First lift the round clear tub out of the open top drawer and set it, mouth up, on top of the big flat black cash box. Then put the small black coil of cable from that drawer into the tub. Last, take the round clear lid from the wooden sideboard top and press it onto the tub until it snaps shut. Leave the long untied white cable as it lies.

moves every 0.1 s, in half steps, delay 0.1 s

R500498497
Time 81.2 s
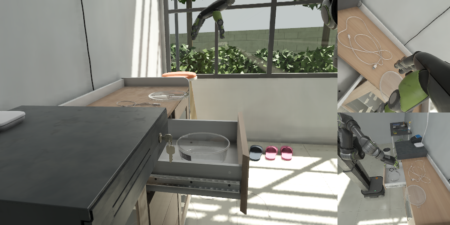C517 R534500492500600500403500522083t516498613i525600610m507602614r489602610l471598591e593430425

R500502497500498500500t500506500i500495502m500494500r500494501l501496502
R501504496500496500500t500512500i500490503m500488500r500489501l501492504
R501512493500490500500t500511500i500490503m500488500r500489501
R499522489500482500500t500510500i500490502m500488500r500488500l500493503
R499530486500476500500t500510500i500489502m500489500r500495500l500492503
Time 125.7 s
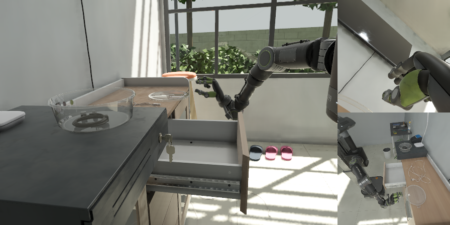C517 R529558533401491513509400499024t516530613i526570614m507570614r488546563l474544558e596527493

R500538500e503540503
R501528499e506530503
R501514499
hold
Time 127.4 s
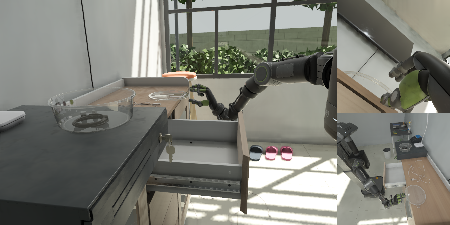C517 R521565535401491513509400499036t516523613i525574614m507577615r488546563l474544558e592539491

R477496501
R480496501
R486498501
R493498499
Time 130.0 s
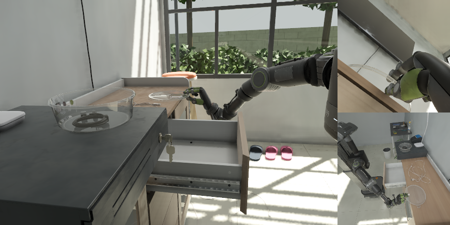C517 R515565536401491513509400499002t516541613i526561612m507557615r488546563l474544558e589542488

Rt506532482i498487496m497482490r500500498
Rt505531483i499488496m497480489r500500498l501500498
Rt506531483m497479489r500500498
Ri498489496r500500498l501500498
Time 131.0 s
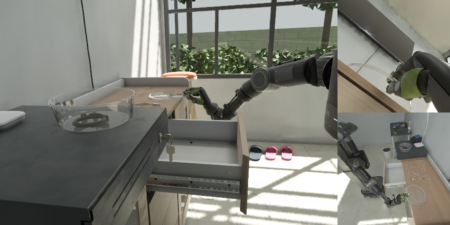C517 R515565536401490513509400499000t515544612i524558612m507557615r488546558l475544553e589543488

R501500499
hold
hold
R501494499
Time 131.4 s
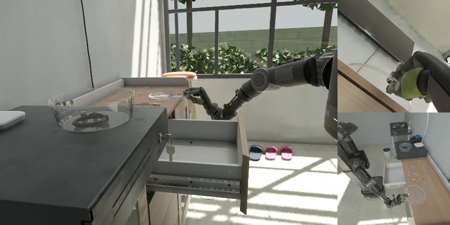C517 R515565536401490513509400499000t515544612i524558612m507557615r488546556l475544552e589543488

R501490499
R500486500
R500484500
R501480499
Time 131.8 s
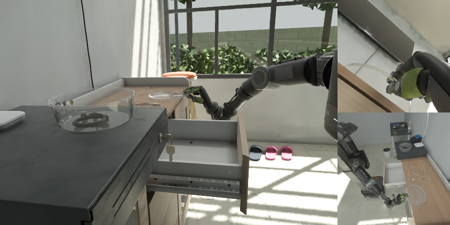C517 R515563536401491513509400499000t515544612i524558612m507557615r488546556l475544552e590541489

R501476499
R500472497
R500472497
R501476496
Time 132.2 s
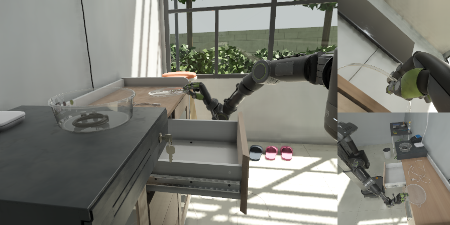C517 R515558536401491513509400499000t515544612i524558612m507556615r488546556l475544552e590536490

R501480499
R501484499
R501488499
hold
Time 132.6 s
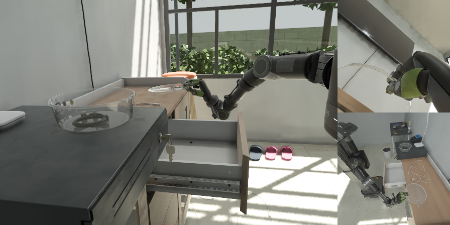C517 R515555536401491513509400499000t515544612i524558612m507556615r488546556l475544552e592531492

hold
Rt507532483m497479487r500501499l500501499
hold
R500496497
hold
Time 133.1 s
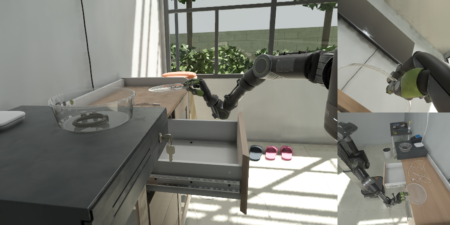C517 R515555536401491513509400499000t515544613i524558612m507556615r488547555l475545551e592531492

R500494497
R503486497e506488503
R503472497e506476503
R501458499e503462500
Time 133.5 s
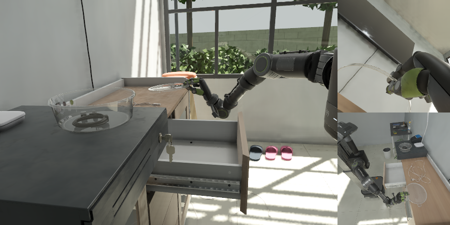C517 R515553536401491513509400499000t515544613i524558612m507556615r488547555l475545551e592530492

R500448497e501452499
R500442497e503444500
R501444499e504448501
R503452497e501456501
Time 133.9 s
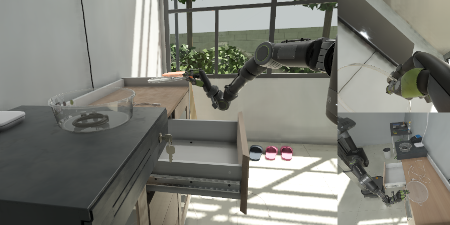C517 R515542536401491513509400499000t515544613i524558612m507556615r488547555l475545551e593520492

R501456499e499458499
R501464499e497468497
R500460497e500464500
R500462497e501464499
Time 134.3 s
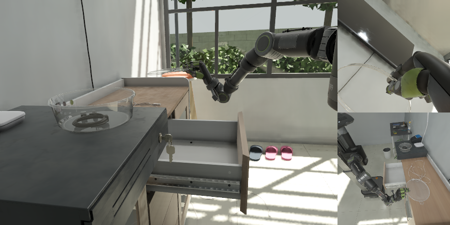C517 R515534536401491513509400499000t515544613i524558612m507556615r488547555l475545551e593512492

R500456497e501460499
R503454497e500456500
R503456497e499458499
R500458497e499462499
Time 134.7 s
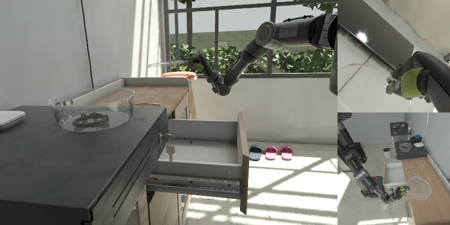C517 R516525536401491513509400499000t515544613i524558612m507556615r488547555l475545551e593503492

R500456497e500460500
R501458499e503462500
R501468499e497470497
R501480499e496482496
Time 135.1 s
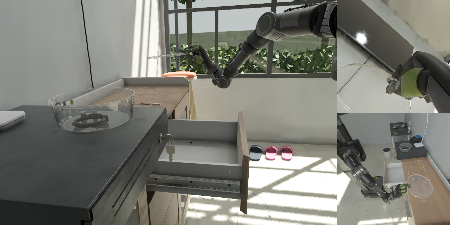C517 R516517536401491513509400499000t515544613i524558612m507556615r488547555l475545551e593493492

hold
hold
hold
hold
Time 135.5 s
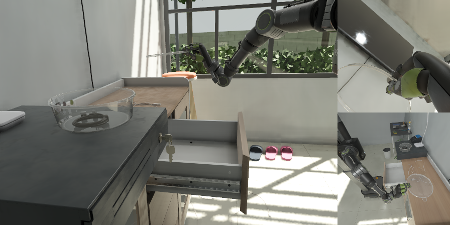C517 R515516536401491513509400499000t515544613i524558612m507556615r488547555l475545551e592493492

hold
R498498490
R496496480t507531483m497478486r500501500l499501500
R491494465500498500500
R488492451501498501500
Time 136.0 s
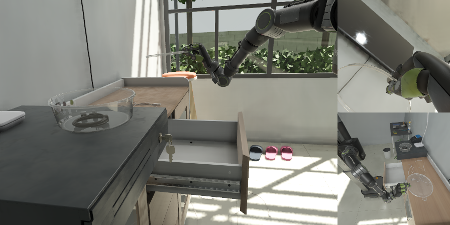C517 R515516534401491513509400499000t515544613i524558612m507556615r488547555l474545551e592492492

R481492437501496501500
R478492429501496501500
R478492426500496503500
R478492426500496503500
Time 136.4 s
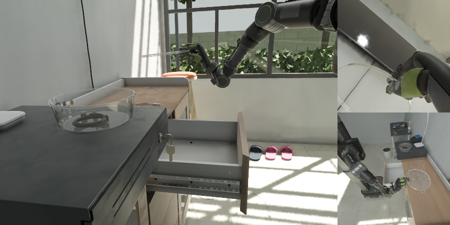C517 R511515521401490511510400499000t515544613i524558612m507556615r488548555l474546551e590485491

R478492426501496501500
R479492425501494501500
R479492425501494501500
R478490426
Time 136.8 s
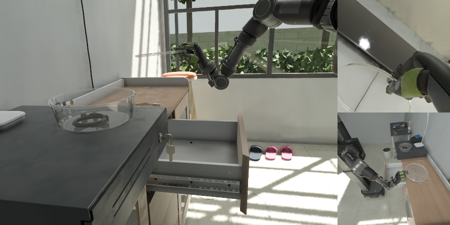C517 R507514508401489509511401499000t515544613i524558612m507556615r488548555l474546551e588482489

R478490429501496501500
R479490430502496504500
R478492429502496504500
R478494429501496501500e484498488
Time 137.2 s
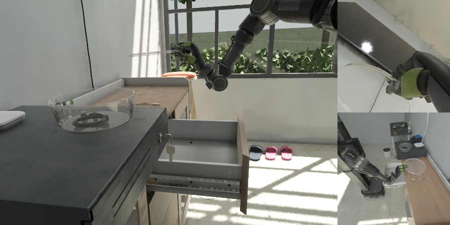C517 R502512491401487506513401498000t515544613i524558612m507556615r488548555l474546551e583480485

R481496429501494501500e491506495
R484494429e493508496
R484498429501496501500e485506489
R482498424
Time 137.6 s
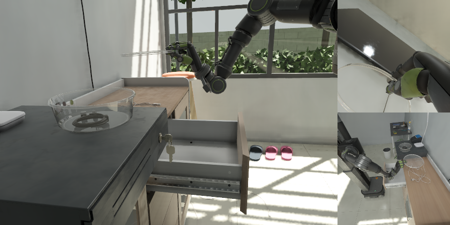C517 R497511477401486504514401498000t515544613i524558612m507556615r488548555l474546551e580481484

R486500423500496500500
R489500423e485512489
R492500423501496501500e485516489
R490500424e478512480
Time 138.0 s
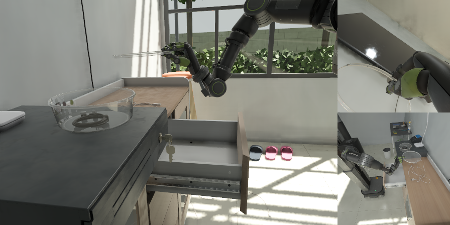C517 R494512461401486502514401498000t515544613i524558612m507556615r488548555l474546551e576483480

R489502423e473508473
R490504421501498501500e476516476
R490502424501496501500e482526484
R490502424
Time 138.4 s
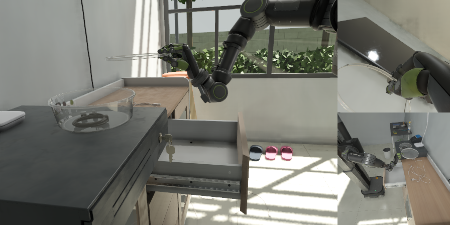C517 R492512447401485500515401498000t515544613i524558612m507556615r488548555l474546551e572485476

R490500424501498501500
R492502423t507530484m497477485
R490504424501498501500
R490504424500496500500
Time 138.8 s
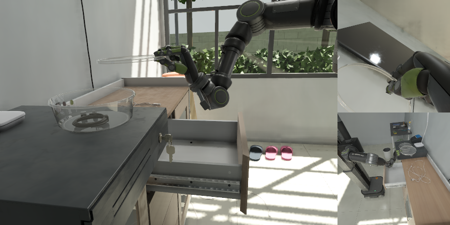C517 R490513432401484499516401497000t516544613i524558612m507556615r488548555l474546551e567488470

R492502423500496500500
R492500423
R492502425501498501500
R490504424
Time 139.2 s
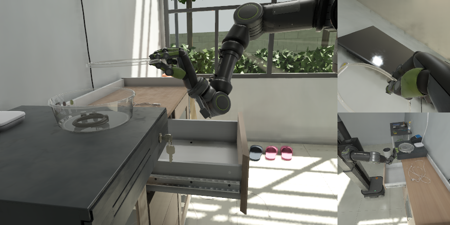C517 R488514416401484497516401498000t516544613i524558612m507556615r488548555l474546551e562491461

R492510425
R492516428500498500500
R491520430
R489522431
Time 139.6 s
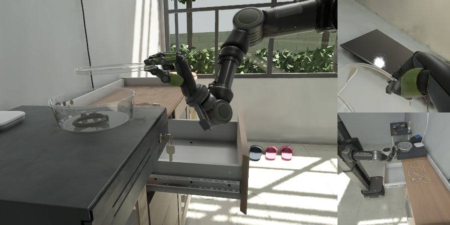C517 R486516401402483496517401498000t516544613i524558612m507556615r488548555l474546551e559496450

R491524438
R495524449
R497518462
R499510477
